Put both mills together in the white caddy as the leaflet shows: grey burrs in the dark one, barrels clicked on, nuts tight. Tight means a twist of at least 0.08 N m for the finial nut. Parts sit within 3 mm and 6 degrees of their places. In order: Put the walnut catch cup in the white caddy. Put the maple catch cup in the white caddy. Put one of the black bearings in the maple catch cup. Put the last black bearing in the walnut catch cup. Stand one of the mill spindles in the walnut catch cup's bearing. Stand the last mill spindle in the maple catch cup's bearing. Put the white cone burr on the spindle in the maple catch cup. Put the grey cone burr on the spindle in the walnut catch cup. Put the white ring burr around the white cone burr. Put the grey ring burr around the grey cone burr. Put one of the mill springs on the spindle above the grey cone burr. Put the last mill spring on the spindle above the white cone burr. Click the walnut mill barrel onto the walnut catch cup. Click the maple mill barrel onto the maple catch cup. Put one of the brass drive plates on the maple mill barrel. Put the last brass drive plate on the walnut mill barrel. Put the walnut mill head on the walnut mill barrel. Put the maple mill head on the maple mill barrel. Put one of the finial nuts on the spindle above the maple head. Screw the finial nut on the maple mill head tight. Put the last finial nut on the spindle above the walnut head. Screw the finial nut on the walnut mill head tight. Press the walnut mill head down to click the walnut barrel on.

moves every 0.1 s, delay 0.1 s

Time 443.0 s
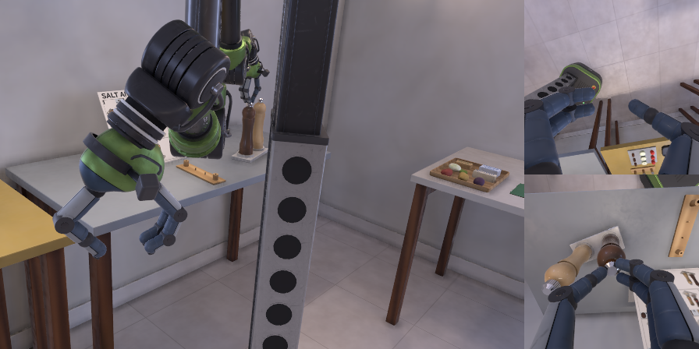C520 R494584705500600498446498416012t500485646i512514646m488514647e478543606 L462569371500600500413500451041t500530629i512471631m488471631e473553456

R501504499501513500500
R501503498500541501500
R501502498500560500500
R501501499500569500500
R501501500500572499500i500500501
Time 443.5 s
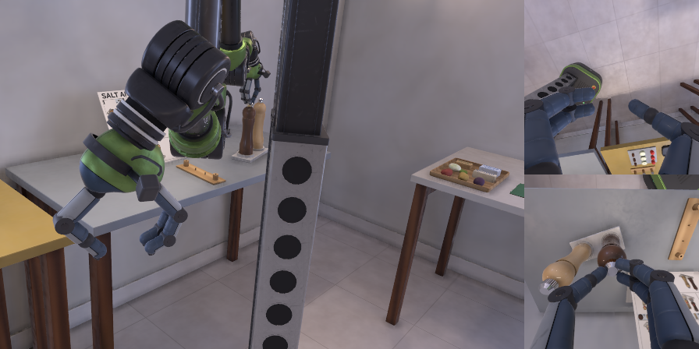C520 R494585704499600499435499424013t500485646i512514646m488514647e477542607 L462569371500600500413500451041t500530629i512471631m488471631e473553456

R501501500500573499500
R501501499499573498500
R501500498499569498500
R501500498499550498500t500501500
hold
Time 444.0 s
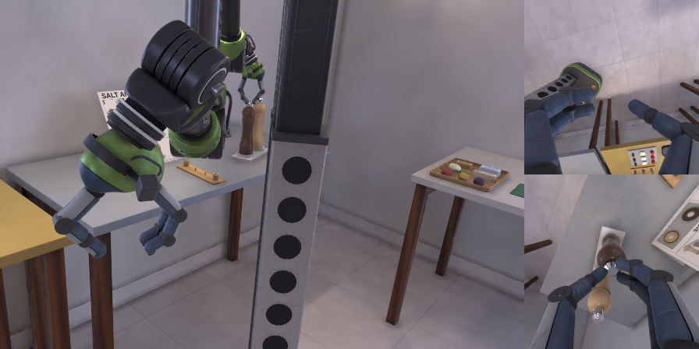C520 R494585704499600500401499514013t500484646i512514647m488514647e476534621 L462569371500600500413500451041t500530629i512471631m488471631e473553456

R501501499499511499500
Rt500501499
hold
hold
R501498498
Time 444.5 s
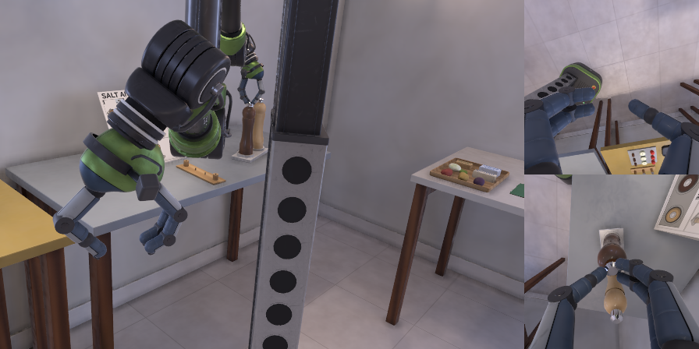C520 R494585704500600500407500537013t500485645i512514647m488514647e476530625 L462569371500600500413500451041t500530629i512471631m488471631e473553456

R501496498500497500500
R501496499500478500500t500501500m500500499
R500497500500456500500
R500498499500439500500m500501500
R500498499501432500500m500500501
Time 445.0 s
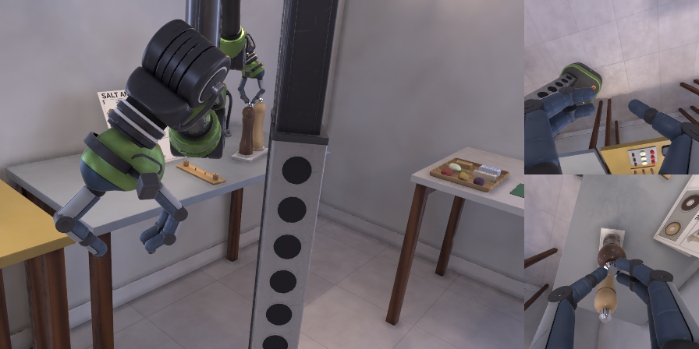C520 R494584705499600499400499509012t500485645i512514647m488514646e476533622 L462569372500600500413500451041t500530629i512471631m488471631e473553456

R501498499501430500500t500499501
R501498499501430500500
R501499500501430500500
R501500500502433500500
R501502501502452500500
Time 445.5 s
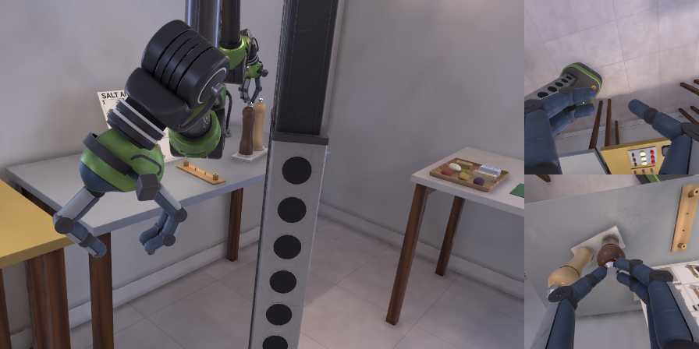C520 R494584704500600498438498421013t500484646i512514647m488514647e477542608 L462569371500600500413500451041t500530629i512471631m488471631e473553456

R501504500502477500500
R501504499501513500500
R500503499500542500500
R500502499500561500500t500501499i500500499
R500501499500569500500m500500499
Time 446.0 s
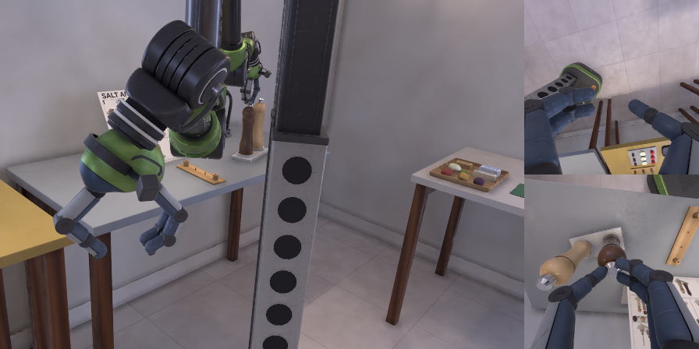C520 R494585704500600499442499419013t500484646i512514647m488514647e478543605 L462569371500600500413500451041t500530629i512471631m488471631e473553456

R501501500500571499500
R501501500500572499500
R501501499500572498500
R501500498499569498500
R502497498499550498500
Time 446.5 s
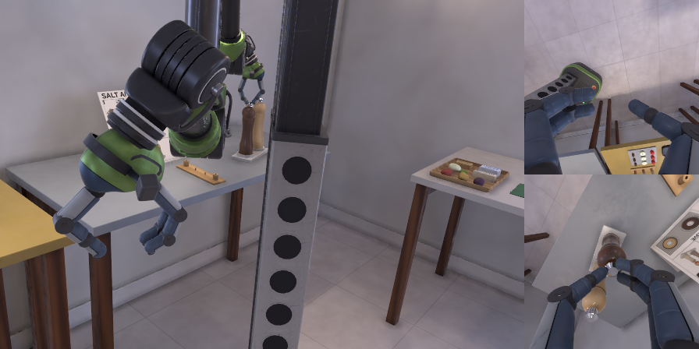C520 R494585705499600500400499504013t500485645i512514646m488514646e475536618 L462569371500600500413500451041t500530629i512471631m488471631e473553456

R502495498499525499500
R501496499499489499500i500500501
R500496500499459500500
R500498499500440500500
R501498499500432500500
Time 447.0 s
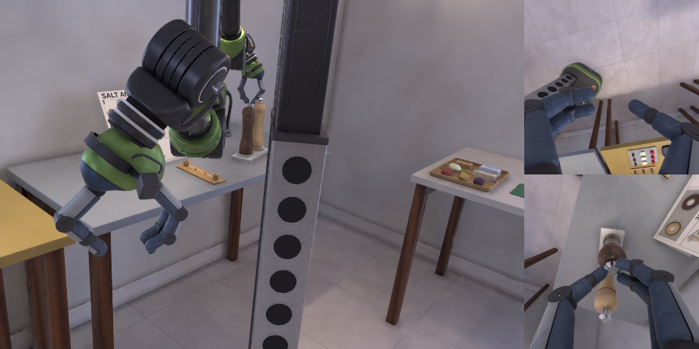C520 R494584705499600499400499509013t500485645i512515647m488514646e475533622 L462569372500600500413500451041t500530629i512471631m488471631e473553456

R501498499501430500500
R501498500501429500500
R501499500501429500500
R501500501502433500500
R501502501502452500500
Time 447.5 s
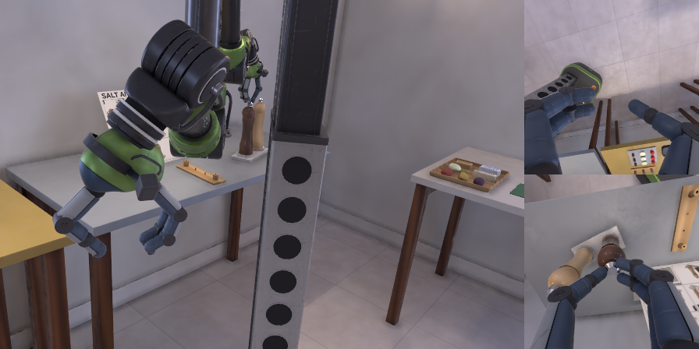C520 R494584705500600498439498421012t500485645i512514647m488514646e477542608 L462569371500600500413500451041t500530629i512471631m488471631e473553456

R501504500502478500500
R501504499501513500500
R500502498500542500500
R500501498500560500500m500500501
R501501499500569500500t500500501
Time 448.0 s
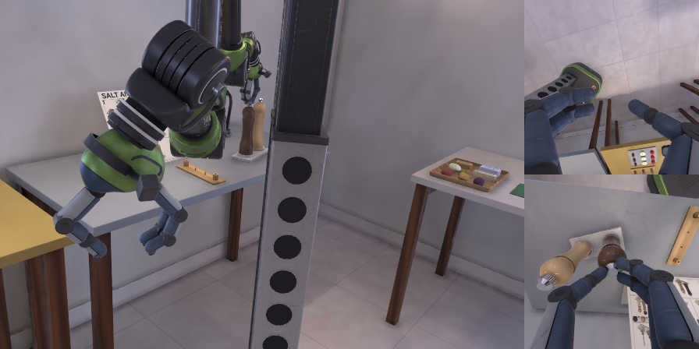C520 R494585705500600499442499419013t500485645i512514647m488514646e478543605 L462569371500600500413500451041t500530629i512471631m488471631e473553456

R501501500500571499500
R501501499500572499500i500499499m500499500
R501501499500572498500
R501500498499569498500
R501498498499550498500
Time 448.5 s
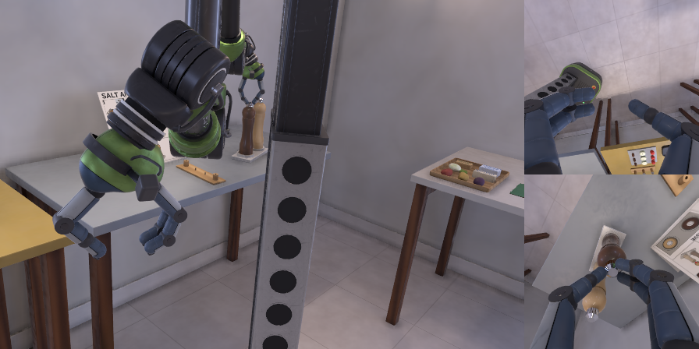C520 R494585704499600501400499505013t500484646i512514646m488515647e475536618 L462569371500600500413500451041t500530629i512471631m488471631e473553456

R501496498499524499500t500501499
R501496499499488500500m500498500
R501496500499459500500
R500497499500440500500m500499500
R500498499500433500500
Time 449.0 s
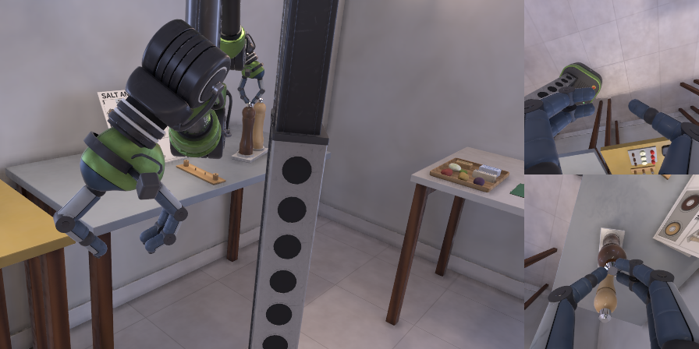C520 R494584705499600499400499509011t500485645i512514646m488513647e475533622 L462569372500600500413500451041t500530629i512471631m488471631e473553456

R500499499501430500500i500500501m500501500
R501499500501430500500
R501499500501429500500
R501499501502433500500
R501502501502452500500
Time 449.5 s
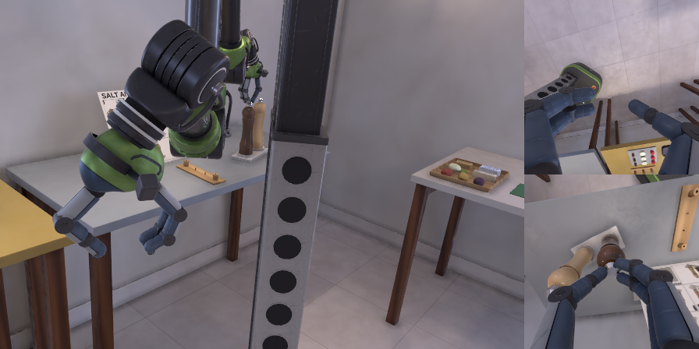C520 R494584705500600498439498421012t500485645i512514647m488514647e477542608 L462569371500600500413500451041t500530629i512471631m488471631e473553456

R501504500502477500500
R501504499501513500500
R501502498500542500500
R501502499500561500500t500499501
R501501499500569500500
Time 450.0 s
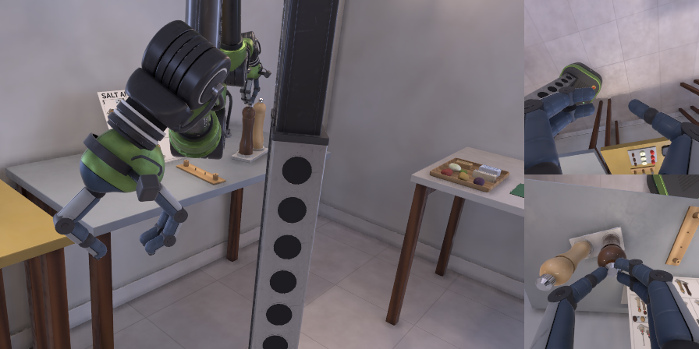C520 R494585704500600499442499419012t500485645i512514647m488514647e478543605 L462569371500600500413500451041t500530629i512471631m488471631e473553456

R501501500500571499500i500501500
R501501499500572498500i500501499
R501501499500572498500
R501501498499569498500
R501500498499550498500t500501500
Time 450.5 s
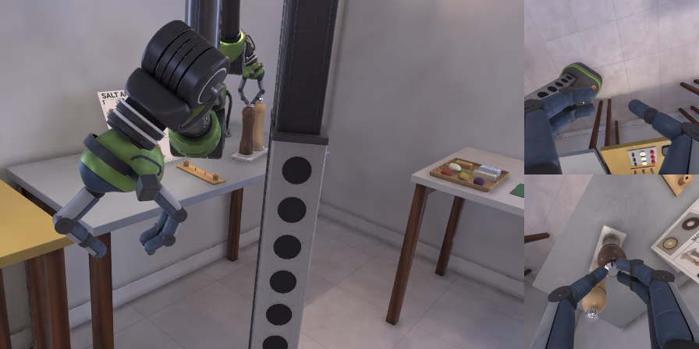C520 R494585704499600500400499504014t500484646i512515646m488515647e475536618 L462569371500600500413500451041t500530629i512471631m488471631e473553456

R502500498499528499500m500499499
Ri500499500
hold
Rm500498500
Rt500501499i500499501
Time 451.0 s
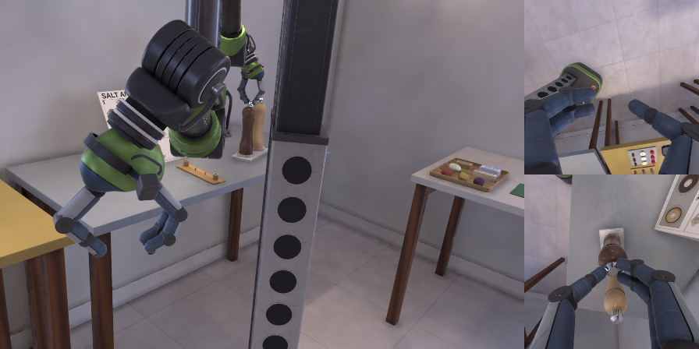C520 R494585704500600500407500537013t500484646i512515646m488515646e476531625 L462569371500600500413500451041t500530629i512471631m488471631e473553456

R500499499t500491499i500509501m500508500
R500498499t500481498i500519500m500518499
R500496499500492500500t500471498i500530499m500525499
R500495499500477500500t500472500i500528499m500529500
R500496499500463500500t500474501i500527500m500529501
R501498498500454500500t500482501i500519500m500522500
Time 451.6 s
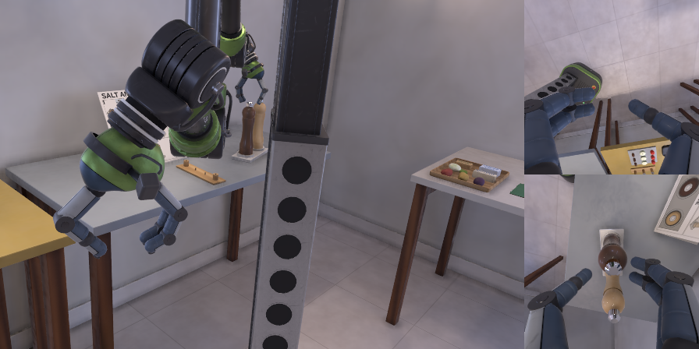C520 R494585704499600500404500529062t500459644i512539647m488536646e476532623 L462569372500600500413500451041t500530629i512471631m488471631e473553456

R501500498500451500500
R501502498501450500500
R500508499501456500500m500502500
R500517499501465499500
R500529500501474499500
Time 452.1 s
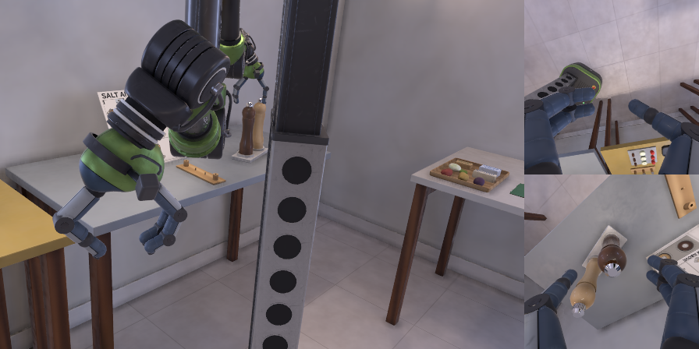C520 R494585704499600499407499463100t500441645i512558647m488558646e476539613 L462569371500600500413500451041t500530629i512471631m488471631e473553456

R499539500501477500500
R499542500501480500500
R499540500501484501500
R500534499501490500500
R500528499
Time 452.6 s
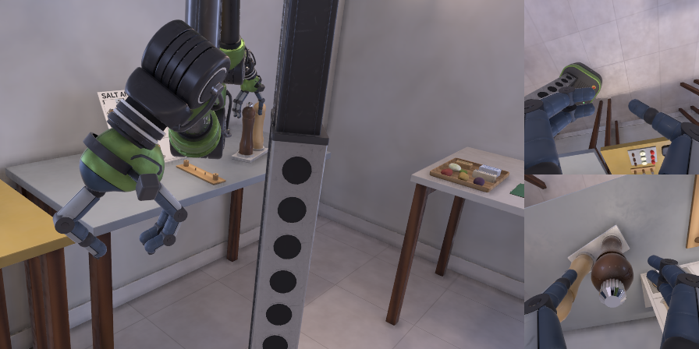C520 R494600705500600499425500434100t500441645i512558647m488558647e476542607 L462569371500600500413500451041t500530629i512471631m488471631e473553456

R501520499500498500500
hold
hold
R500500499
hold
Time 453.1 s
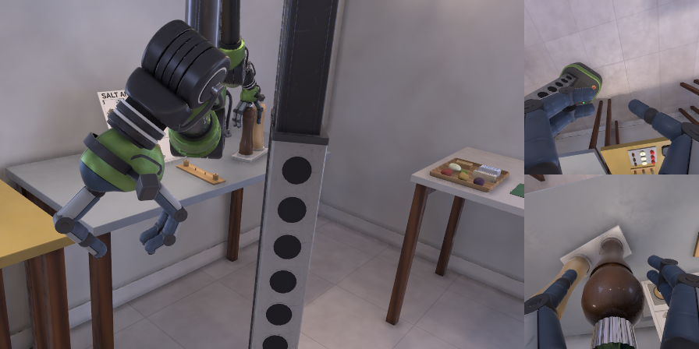C520 R494608705500600499428499431100t500441645i512558647m488558647e477542607 L462569371500600500413500451041t500530629i512471631m488471631e473553456

hold
R500502499501500500500
R500505499
R500508498501499500500
R501509498
R501510497
